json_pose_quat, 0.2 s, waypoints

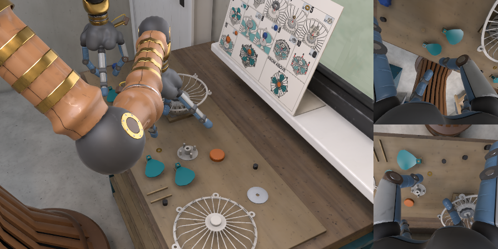R 522 -90 110, 1 -1 -100, 67 74 0, 78, tips 0 -56 179, 143 0 161, 0 42 174, -146 0 157. L 443 189 139, 0 0 -100, 95 -32 0, 30, tips 0 25 179, 146 0 157, 0 -25 179, -146 0 157. Base. Camera 230 -881 819, 33 68 -65, 90 -43 0
{"right": {"position": [0.522, -0.090, 0.110], "rotation": [0.004, 0.357, 0.934, -0.002], "gripper": 0.078, "thumb": [0.000, -0.056, 0.179], "index": [0.143, 0.000, 0.161], "middle": [0.000, 0.042, 0.174], "ring": [-0.146, 0.000, 0.157]}, "left": {"position": [0.443, 0.189, 0.139], "rotation": [0.000, 0.812, 0.584, -0.002], "gripper": 0.030, "thumb": [0.000, 0.025, 0.179], "index": [0.146, 0.000, 0.157], "middle": [0.000, -0.025, 0.179], "ring": [-0.146, 0.000, 0.157]}, "base": [0.000, 0.000, 0.000]}

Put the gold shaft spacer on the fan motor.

{"right": {"position": [0.511, -0.103, 0.095], "rotation": [-0.001, 0.248, 0.969, -0.001], "gripper": 0.057, "thumb": [0.000, -0.043, 0.175], "index": [0.146, 0.000, 0.158], "middle": [0.000, 0.030, 0.163]}, "left": {"position": [0.444, 0.189, 0.139], "thumb": [0.000, 0.025, 0.178], "index": [0.147, 0.000, 0.157], "ring": [-0.146, 0.000, 0.158]}}
